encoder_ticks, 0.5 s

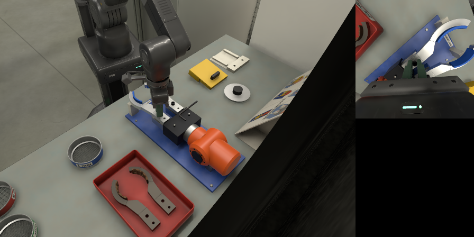R joints -4 38 90 0 51 -66, 547 -32 99, 0 0 -100, -94 34 -1, 12. Torso joints 436. Base. Camera 1059 -277 723, -55 34 -76, 51 86 2
2003,2486,3069,2045,2633,1296,12,436,0,0,2048

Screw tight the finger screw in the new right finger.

2002,2486,3070,2045,2633,1978,9,436,0,0,2048
